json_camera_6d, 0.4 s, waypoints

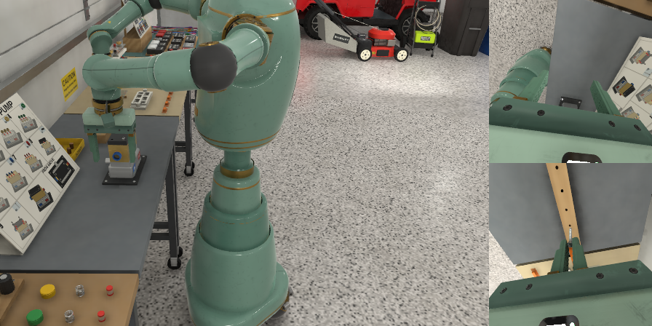R -541 -276 1618, -5 87 49, -100 -2 -7, 9. L -321 -16 1023, -4 87 49, -100 -2 -6, 77. Base. Camera 1567, 4 -87 -49
{"right": {"position": [-0.541, -0.276, 1.618], "rotation": [0.054, 0.488, -0.871, -0.997, -0.018, -0.071], "gripper": 0.009}, "left": {"position": [-0.321, -0.016, 1.023], "rotation": [0.043, 0.489, -0.871, -0.998, -0.016, -0.058], "gripper": 0.077}, "base": [0.000, 0.000, 0.000]}

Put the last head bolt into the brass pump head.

{"right": {"position": [-0.533, -0.307, 1.583], "rotation": [0.225, 0.479, -0.848, -0.973, 0.072, -0.218], "gripper": 0.000}, "left": {"position": [-0.321, -0.016, 1.023], "rotation": [0.043, 0.488, -0.872, -0.998, -0.017, -0.059], "gripper": 0.077}, "base": [0.000, 0.000, 0.000]}
